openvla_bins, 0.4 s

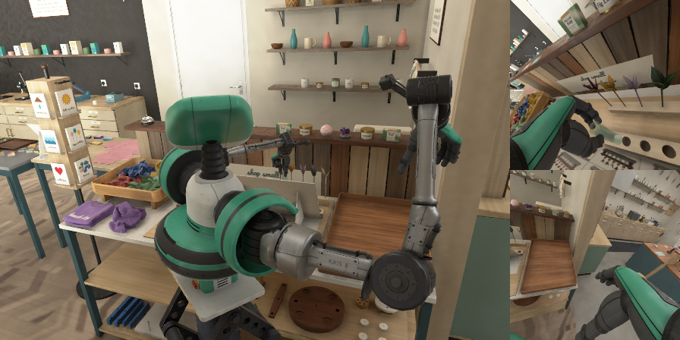R 367 -16 791, -10 80 59, 85 -25 47, 96, tips 15 -12 123, 21 106 124, 4 106 125, -13 107 122, -28 104 102. L 142 14 1708, 8 92 38, 27 35 -90, 17, tips 14 -31 124, 24 -64 125, 6 -62 125, -10 -42 56, -22 -42 51. Base. Camera 924, -5 -92 -40

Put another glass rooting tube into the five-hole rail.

128 128 128 128 128 128 255 128 128 128 128 128 128 128 128 128 128 128 128 128 128 128 91 65 121 110 118 105 4 129 126 127 128 129 127 128 128 128 128 127 127 128 128 128 128 128 128
